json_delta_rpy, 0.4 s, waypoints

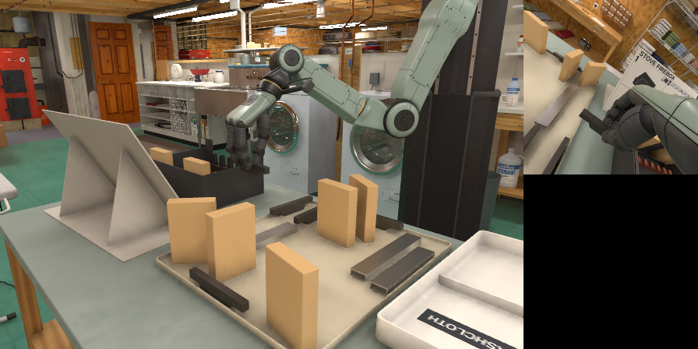R 495 -404 144, 2 0 -100, 89 -46 1, 8, tips 19 44 148, 30 71 150, 9 70 150, -14 51 68. Base. Camera 1277 37 370, -85 -45 -28, -46 89 -2

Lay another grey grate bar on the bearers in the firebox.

{"arm": {"position": {"x": -57.4, "y": -71.7, "z": 9.7}, "rotation": {"roll": -0.4, "pitch": 0.6, "yaw": -31.4}, "grip": 0.00, "thumb": {"thumb_x": 3.9, "thumb_y": 30.9, "thumb_z": -13.9}, "index": {"index_x": -2.7, "index_y": -15.0, "index_z": -5.8}, "middle": {"middle_x": -2.0, "middle_y": -15.9, "middle_z": -8.0}, "ring": {"ring_x": 0.0, "ring_y": -0.8, "ring_z": 0.5}}, "base": {"forward": 0.3, "left": 0.0, "turn_left": 0.0}}
